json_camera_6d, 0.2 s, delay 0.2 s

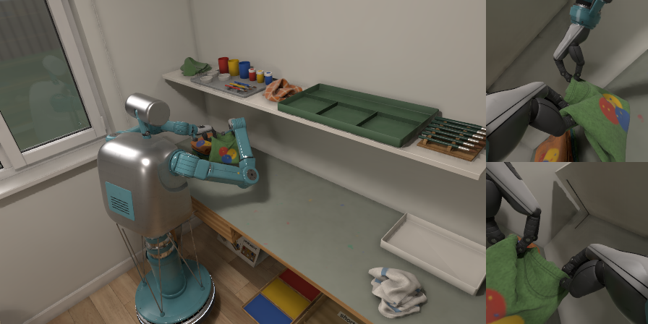R -57 -165 1891, 0 55 84, -20 -82 54, 0, tips 14 45 121, 23 57 126, 5 56 125. L -173 -123 1888, 36 62 69, -64 71 -30, 0, tips 19 -43 122, 20 -60 126, 5 -57 125. Base. Camera 1875, -9 -85 -52
{"right": {"position": [-0.057, -0.165, 1.891], "rotation": [-0.979, 0.170, -0.109, -0.202, -0.819, 0.537], "gripper": 0.000, "thumb": [0.014, 0.045, 0.121], "index": [0.023, 0.057, 0.126], "middle": [0.005, 0.056, 0.125]}, "left": {"position": [-0.173, -0.123, 1.888], "rotation": [0.674, 0.335, -0.658, -0.642, 0.706, -0.298], "gripper": 0.000, "thumb": [0.019, -0.043, 0.122], "index": [0.020, -0.060, 0.126], "middle": [0.005, -0.057, 0.125]}, "base": [0.000, 0.000, 0.000]}

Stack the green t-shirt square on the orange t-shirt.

{"right": {"position": [-0.069, -0.186, 1.886], "rotation": [-0.996, 0.088, 0.025, -0.064, -0.865, 0.498], "gripper": 0.000, "thumb": [0.020, 0.076, 0.103], "index": [0.019, 0.028, 0.111], "middle": [0.005, 0.042, 0.118]}, "left": {"position": [-0.186, -0.156, 1.901], "rotation": [0.585, 0.383, -0.715, -0.703, 0.679, -0.211], "gripper": 0.000, "thumb": [0.020, -0.074, 0.103], "index": [0.020, -0.031, 0.111], "middle": [0.005, -0.044, 0.118]}, "base": [0.000, 0.000, 0.000]}
